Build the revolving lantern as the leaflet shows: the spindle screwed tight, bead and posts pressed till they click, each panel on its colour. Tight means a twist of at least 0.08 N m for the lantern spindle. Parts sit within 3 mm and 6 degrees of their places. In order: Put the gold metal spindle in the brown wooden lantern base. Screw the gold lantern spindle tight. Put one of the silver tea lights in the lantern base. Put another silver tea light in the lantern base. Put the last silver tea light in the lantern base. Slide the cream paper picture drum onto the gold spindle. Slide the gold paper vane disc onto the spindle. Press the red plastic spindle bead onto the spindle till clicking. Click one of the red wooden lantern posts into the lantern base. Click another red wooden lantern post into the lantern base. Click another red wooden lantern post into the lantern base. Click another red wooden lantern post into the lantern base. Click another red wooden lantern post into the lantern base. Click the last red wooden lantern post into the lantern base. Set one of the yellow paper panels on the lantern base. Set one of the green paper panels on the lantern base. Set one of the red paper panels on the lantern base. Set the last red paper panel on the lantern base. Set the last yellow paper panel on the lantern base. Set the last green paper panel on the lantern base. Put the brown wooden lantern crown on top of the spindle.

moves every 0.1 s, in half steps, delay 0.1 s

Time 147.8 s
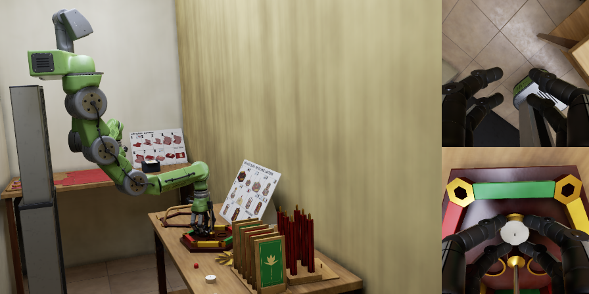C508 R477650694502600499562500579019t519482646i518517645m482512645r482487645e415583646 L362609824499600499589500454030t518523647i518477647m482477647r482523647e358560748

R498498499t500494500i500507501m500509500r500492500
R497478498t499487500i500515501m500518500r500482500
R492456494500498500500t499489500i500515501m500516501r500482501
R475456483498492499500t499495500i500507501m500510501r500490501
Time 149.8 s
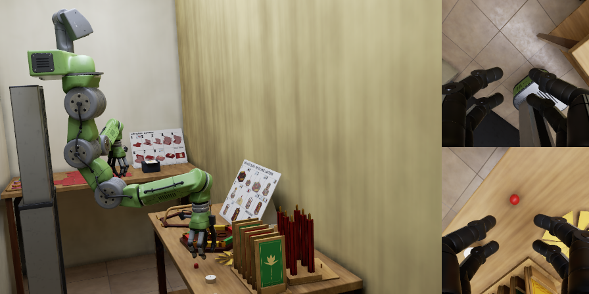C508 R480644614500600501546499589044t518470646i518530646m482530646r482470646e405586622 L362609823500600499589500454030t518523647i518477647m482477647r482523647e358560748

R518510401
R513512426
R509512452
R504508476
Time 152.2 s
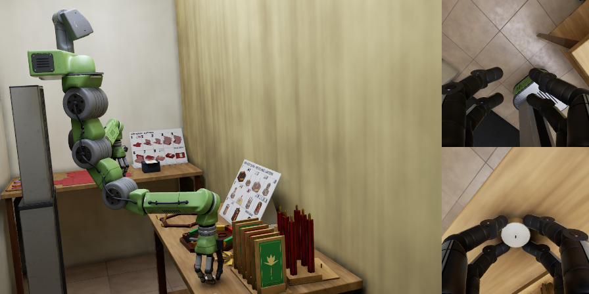C508 R484655593500600499546500589014t519485646i518515646m482515646r482486646e411586617 L362609823499600499589500454030t518523647i518477647m482477647r482523647e358560748

R498490499
R497480500
R497468500
R497460500m500492497
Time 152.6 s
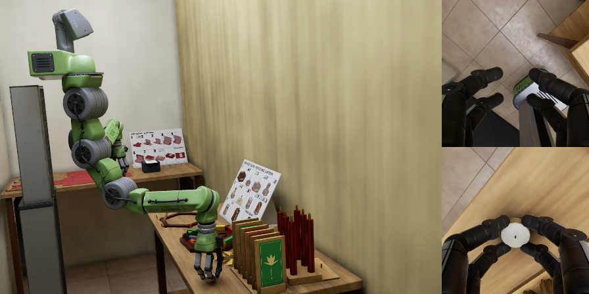C508 R484651593501600499546500589012t519487645i518515646m482513645r482487646e410586617 L362609823499600499589500454030t518523647i518477647m482477647r482523647e358560748

R498458499
R501462498502500501500
R502476497
R501492498
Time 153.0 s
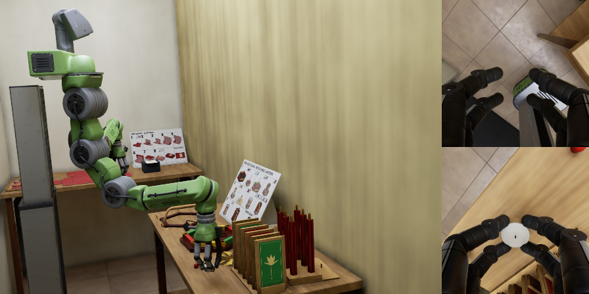C508 R484644593500600500546500589013t519486646i518515646m482513645r482487646e411585617 L362609823499600499589500454030t518523647i518477647m482477647r482523647e358560748

hold
R498498499
R498498503500498500500
R499496519498488499500
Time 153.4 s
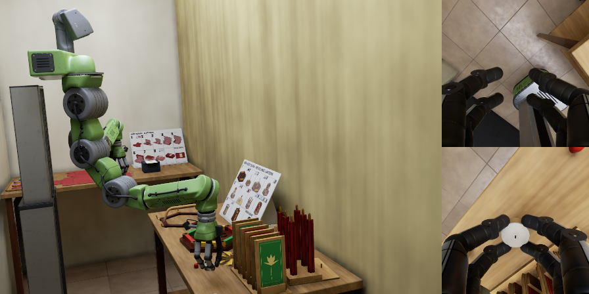C508 R484643594500600500545500589013t519486646i518515646m482513645r482487646e411585617 L362609823499600499589500454030t518523647i518477647m482477647r482523647e358560748

R499494540500472497500
R499496565501456496500
R499498582499446494500
R500494590499442494500
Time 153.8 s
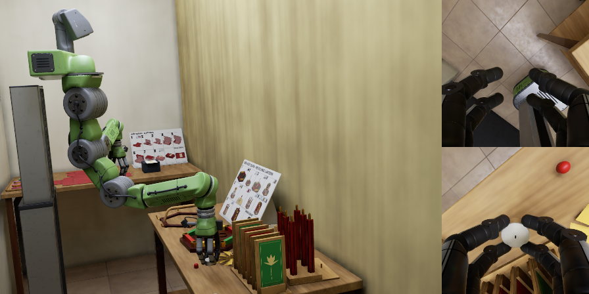C508 R484643606503600499518500598013t519486646i518515646m482513645r482487646e407586621 L362609823499600499589500454030t518523647i518477647m482477647r482523647e358560748

R501490593500440493500
R496492593502438494500
R494494593502438494500
R494494593505438493500
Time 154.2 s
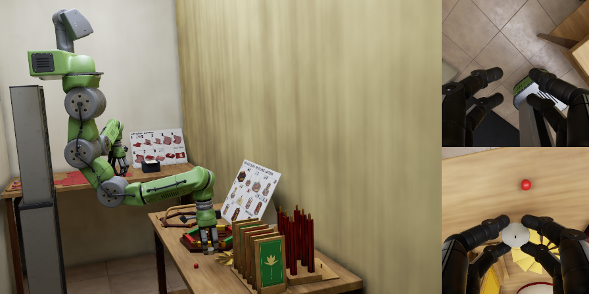C508 R484641627508600501472501596013t519486646i518515646m482514645r482487646e403586625 L362609823499600499589500454030t518523647i518477647m482477647r482523647e358560748

R494496593506438495500
R497496588505438496500
R498498587505438496500i501489496m501492497r501512495
R500498588506438495500
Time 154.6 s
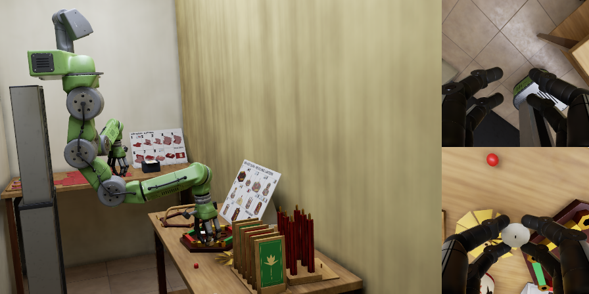C508 R483640647509599508432500573013t519486646i518515646m482514645r482487646e403586628 L362609823499600499589500454030t518523647i518477647m482477647r482523647e358560748

R501498589506438495500
R500500590508438496500i501489496m501492497r501512495
R500502588508442499500i501489496m501492497r501512495
R498504577507448497500i501489496m501492497r501512495
